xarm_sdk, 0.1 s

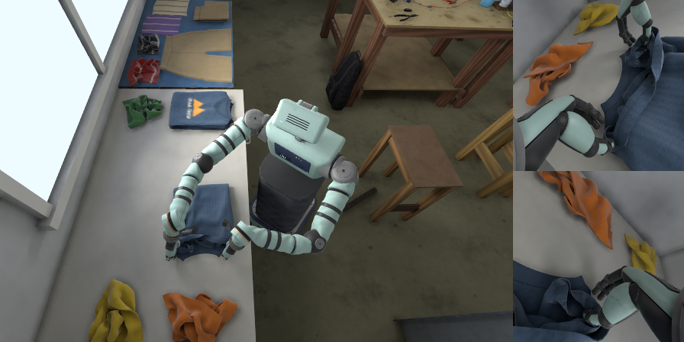R 738 -176 831, -19 -15 -97, 94 27 -23, 26, tips 13 20 105, 18 59 105, 3 59 105. L 600 -8 831, -34 -28 -90, -92 -12 38, 26, tips 13 -20 105, 18 -59 105, 3 -59 105. Base. Camera 820 209 1932, -46 -26 -85, -58 81 6
right.set_servo_cartesian([737.8, -175.9, 831.1, -166.9, 5.1, 107.5])
right.set_gripper_position(276)
right.move_thumb(12.9, 20.1, 104.5)
right.move_index(17.8, 58.6, 105.4)
right.move_middle(3.2, 59.1, 105.2)
left.set_servo_cartesian([600.3, -8.2, 830.8, 156.8, -12.4, -77.2])
left.set_gripper_position(278)
left.move_thumb(12.8, -19.7, 104.6)
left.move_index(18.0, -58.6, 105.2)
left.move_middle(3.4, -58.8, 105.3)
base.move(0.0, 0.0, 0.0)

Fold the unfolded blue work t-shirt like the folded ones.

right.set_servo_cartesian([739.5, -174.4, 832.5, -167.7, 4.7, 107.4])
right.set_gripper_position(307)
right.move_thumb(12.9, 17.1, 104.5)
right.move_index(17.8, 61.5, 105.4)
right.move_middle(3.2, 61.5, 105.2)
left.set_servo_cartesian([601.6, -7.2, 832.2, 157.9, -11.8, -77.5])
left.set_gripper_position(306)
left.move_thumb(12.9, -17.3, 104.6)
left.move_index(18.0, -61.6, 105.2)
left.move_middle(3.4, -61.2, 105.3)
